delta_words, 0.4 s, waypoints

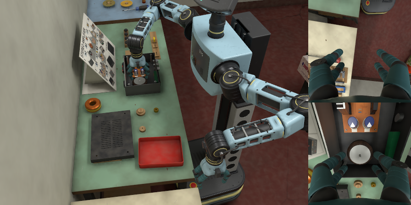R -127 1117 1259, 0 100 0, 99 0 10, 62, tips 18 -39 131, 19 39 131, -19 39 131, -19 -39 131. L 167 1029 572, 0 100 0, 97 0 24, 76, tips 19 46 131, 19 -46 131, -19 -46 131, -19 46 132. Base. Camera 2030, -3 73 68, 100 4 0

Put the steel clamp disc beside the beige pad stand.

R down 30 away 1 tipaway 0 open 1i500501500m500500500r500500500 L right 0 close 1t500499499i500500500m500500500r500500500 B500500500
